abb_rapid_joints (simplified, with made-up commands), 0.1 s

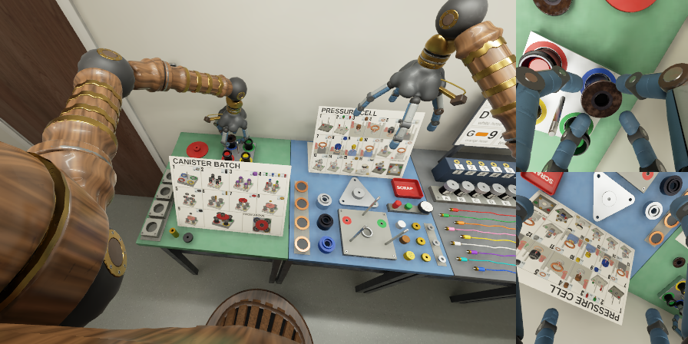R joints 35 74 -63 90 72 -116 -43, 751 -214 1236, 0 0 -100, 0 100 0, 195, tips 0 -110 179, 109 0 179, 0 109 179, -109 0 179. L joints 39 88 -121 76 85 -65 -56, 776 376 938, 2 19 -98, 11 98 19, 56, tips 0 36 176, 40 -5 178, -4 -40 178, -43 4 179. Torso joints 487. Base. Camera 109 23 1720, 54 18 -82, 31 -95 0
T_ROB_R: MoveAbsJ [35.4,73.5,-63.2,90.3,71.6,-115.6,-43.4], v10, fine, tool0;
T_ROB_R: g_MoveTo 195.4;
T_ROB_R: Set_thumb [0.0,-109.6,178.9];
T_ROB_R: Set_index [109.4,-0.1,179.0];
T_ROB_R: Set_middle [0.0,109.4,179.0];
T_ROB_R: Set_ring [-109.4,0.0,179.0];
T_ROB_L: MoveAbsJ [39.4,87.7,-120.9,75.9,85.0,-64.9,-55.8], v10, fine, tool0;
T_ROB_L: g_MoveTo 56.3;
T_ROB_L: Set_thumb [0.0,36.2,176.2];
T_ROB_L: Set_index [40.2,-4.7,177.7];
T_ROB_L: Set_middle [-4.3,-39.7,178.0];
T_ROB_L: Set_ring [-43.2,3.6,179.3];
Set_torso [486.9];
Set_base [0.0,0.0,0.0];

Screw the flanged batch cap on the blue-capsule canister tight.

T_ROB_R: MoveAbsJ [35.5,73.5,-63.2,90.3,71.6,-115.6,-43.4], v10, fine, tool0;
T_ROB_R: Set_index [109.3,-0.1,179.0];
T_ROB_R: Set_middle [0.0,109.3,179.0];
T_ROB_R: Set_ring [-109.3,-0.1,179.0];
T_ROB_L: MoveAbsJ [39.3,87.5,-120.7,75.4,85.2,-65.3,-54.7], v20, fine, tool0;
T_ROB_L: g_MoveTo 62.8;
T_ROB_L: Set_thumb [0.0,41.2,178.2];
T_ROB_L: Set_index [43.2,0.3,178.7];
T_ROB_L: Set_middle [-0.3,-41.7,178.9];
T_ROB_L: Set_ring [-42.2,0.4,179.3];
Set_base [0.2,0.1,0.0];
